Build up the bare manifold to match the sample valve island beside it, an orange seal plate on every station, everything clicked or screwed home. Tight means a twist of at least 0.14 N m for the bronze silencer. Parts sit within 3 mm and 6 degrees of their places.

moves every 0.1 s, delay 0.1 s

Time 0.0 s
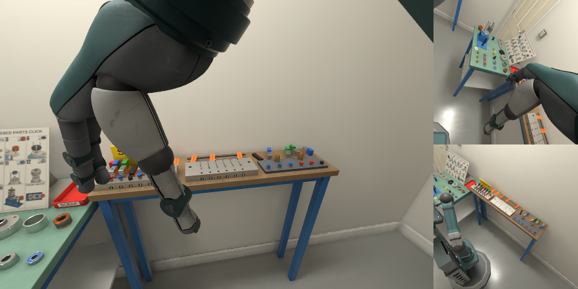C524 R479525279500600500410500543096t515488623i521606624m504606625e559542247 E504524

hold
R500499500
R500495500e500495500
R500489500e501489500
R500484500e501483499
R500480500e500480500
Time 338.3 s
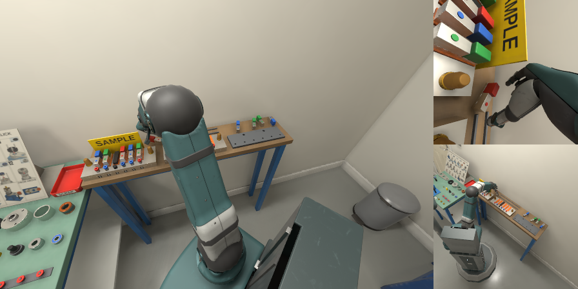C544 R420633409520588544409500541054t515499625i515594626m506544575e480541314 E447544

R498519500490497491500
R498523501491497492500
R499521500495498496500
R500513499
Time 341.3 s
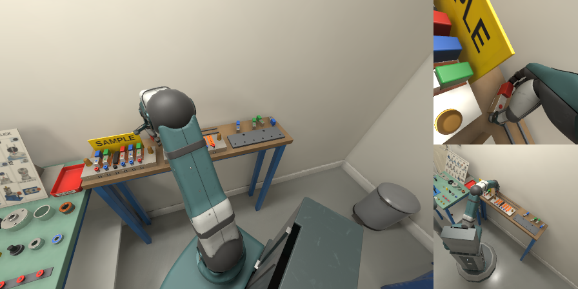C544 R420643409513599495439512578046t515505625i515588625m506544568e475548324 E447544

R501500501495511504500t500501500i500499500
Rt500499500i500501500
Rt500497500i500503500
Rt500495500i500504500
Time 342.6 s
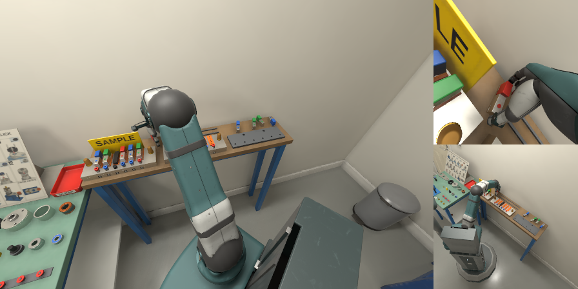C544 R420643409507599491448512584053t515500625i515594625m506544574e475548324 E447544

R500497497509494501500
R500499499
R500499500502499500500
hold
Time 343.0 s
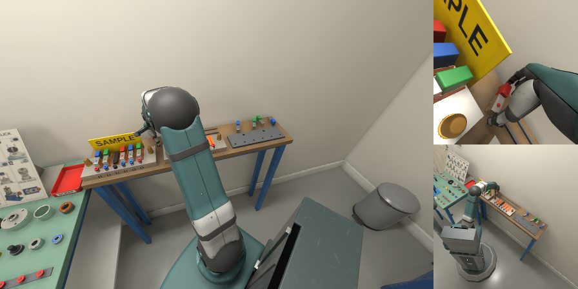C544 R420642409505600503441500581053t515500625i515594625m506544574e477545320 E447544

Rt500504500i500495500
hold
Rt500504500i500495500
Rt500504500i500495500
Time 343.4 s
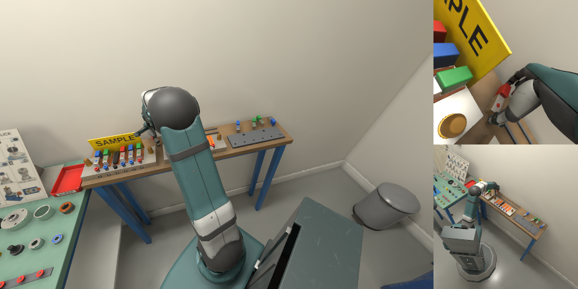C544 R420641409505600504441500580049t515503625i515590625m506544574e477545320 E447544

Rt500504500i500495500
Rt501500500i501500500
Rt501506500i501493500m500500499
Rt501514500i501485500m500500497
Rt501521499i501479499
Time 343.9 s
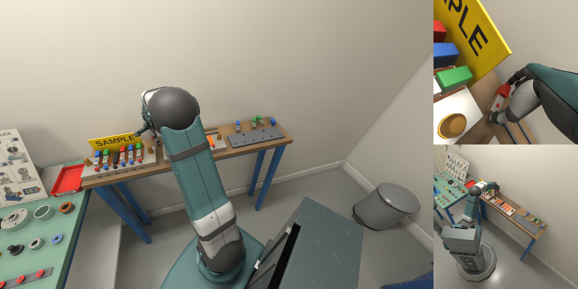C544 R420641409505600504441500580045t515505624i516587625m506544574e477545320 E447544

Rm500500497
Rt500521498i501479498m500500497
Rm500500497
Rt501521498m500500497
Rm500500497
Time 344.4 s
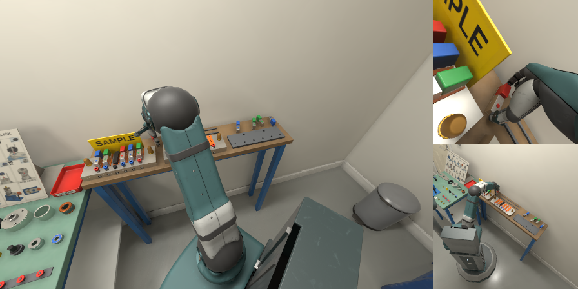C544 R420641409505600504441500580043t515507624i515586625m506544569e477545320 E447544

hold
R500494500m500500497
R501482500
R507469499500501500500
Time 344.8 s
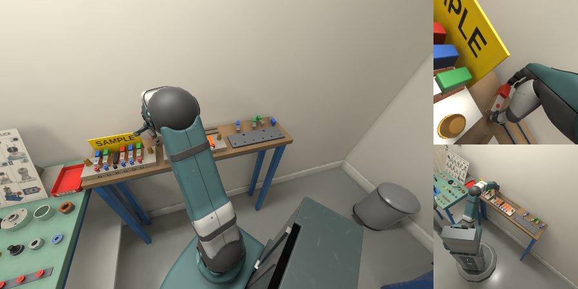C544 R420640409505600504441500580043t515507624i515586625m506544565e478545320 E447544

R517461497500503500500m500501498
R531466495500505500500
R545480494500507500500
R556492493500509500500
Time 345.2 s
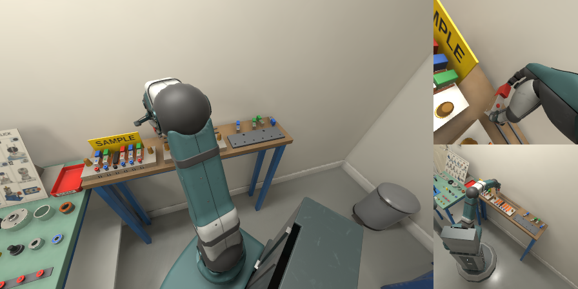C544 R429626407505600504445500583043t515507624i515586625m506545563e483540313 E447544

R562497492500510499500
R564499492499511499500
R565500492499512499500
R561501493500512499500
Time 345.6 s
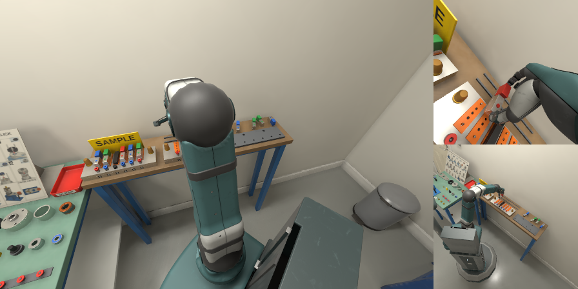C544 R454625403506600503458500591043t515507624i515586625m506545563e492536303 E447544

R554501494500511499500
R541504496500508499500
R526510498500505499500
R514512500
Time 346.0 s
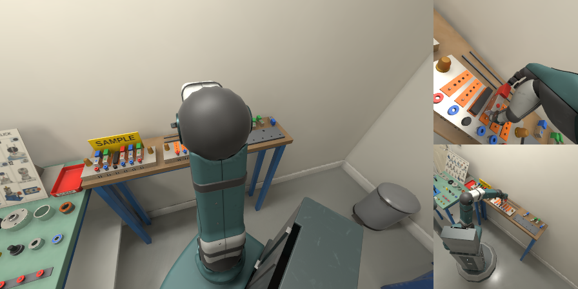C544 R472626401506600503471499596043t515507624i515586625m506545563e497534296 E447544

R507509500
R503504500
hold
hold
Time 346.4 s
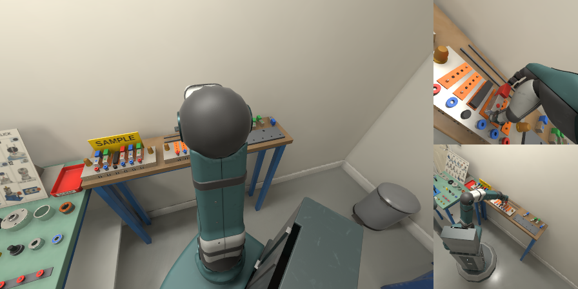C544 R475629401507600502472500596043t515507624i515586625m506545563e498534297 E447544

R501502500
R501504500500501500500
R501504500
R500503500500500500500
R500504500
